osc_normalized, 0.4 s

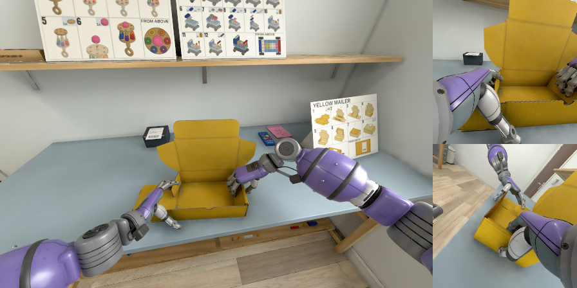R 504 -127 33, 0 14 -99, 4 99 14, 19, tips 16 34 123, 21 68 125, 4 69 125, -13 69 121. L 484 93 33, 27 -63 -72, -96 -15 -24, 96, tips 15 23 117, 24 -117 117, 2 -124 115, -12 -113 118. Base. Head -6 35. Camera 192 -8 479, 81 -8 -58, -10 -100 0

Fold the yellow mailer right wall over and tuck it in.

[-0.004, -0.003, 0.018, 0.000, 0.000, 0.000, 0.92, 0.007, 0.035, -0.017, -0.003, -0.027, -0.016, 0.000, -0.018, -0.007, 0.000, 0.000, 0.000, 0.000, 0.000, 0.000, 0.000, 0.000, 0.000, -1.00, 0.000, 0.000, 0.000, 0.000, 0.000, 0.000, 0.000, 0.000, 0.000, 0.000, 0.000, 0.000, 0.000, 0.000, 0.000, 0.000, 0.000]
